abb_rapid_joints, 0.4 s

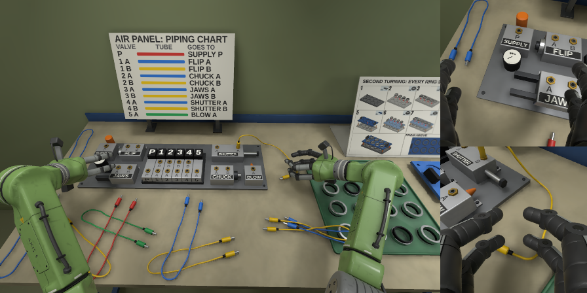R joints 30 -18 72 52 88 -104 55, 589 -252 69, 61 60 -52, 70 -72 0, 22, tips 18 -19 146, 18 19 146, -18 19 146, -18 -19 146. L joints 34 -35 81 77 44 -90 97, 540 419 121, 75 15 -64, 20 -98 0, 126, tips 18 74 147, 18 -74 147, -18 -74 147, -18 74 147. Torso joints 671. Base. Head 0 46. Camera 113 0 639, 70 0 -72, 0 -100 0
T_ROB_R: MoveAbsJ [29.9,-17.6,72.3,52.0,87.8,-103.7,54.9], vmax, fine, tool0;
T_ROB_R: g_MoveTo 21.7;
T_ROB_R: Set_thumb [18.4,-19.1,146.3];
T_ROB_R: Set_index [18.4,18.6,146.4];
T_ROB_R: Set_middle [-18.4,18.9,146.4];
T_ROB_R: Set_ring [-18.4,-19.0,146.1];
T_ROB_L: MoveAbsJ [34.2,-34.6,80.6,76.9,44.4,-90.4,97.1], vmax, fine, tool0;
T_ROB_L: g_MoveTo 126.1;
T_ROB_L: Set_thumb [18.4,73.9,146.6];
T_ROB_L: Set_index [18.4,-74.0,146.6];
T_ROB_L: Set_middle [-18.4,-74.0,146.6];
T_ROB_L: Set_ring [-18.4,74.0,146.6];
Set_torso [671.0];
Set_base [0.0,0.0,0.0];
Set_head [0.0,45.7];

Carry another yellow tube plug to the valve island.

T_ROB_R: MoveAbsJ [27.6,-8.0,73.0,42.7,89.0,-118.1,58.3], vmax, fine, tool0;
T_ROB_R: g_MoveTo 21.1;
T_ROB_R: Set_thumb [18.4,-18.5,146.7];
T_ROB_R: Set_index [18.4,18.7,146.8];
T_ROB_R: Set_middle [-18.4,19.0,146.8];
T_ROB_R: Set_ring [-18.4,-18.1,146.5];
T_ROB_L: Set_thumb [18.4,74.0,146.6];
T_ROB_L: Set_index [18.4,-74.1,146.5];
T_ROB_L: Set_middle [-18.4,-74.1,146.5];
T_ROB_L: Set_ring [-18.4,74.1,146.5];
Set_base [0.0,-0.1,0.0];
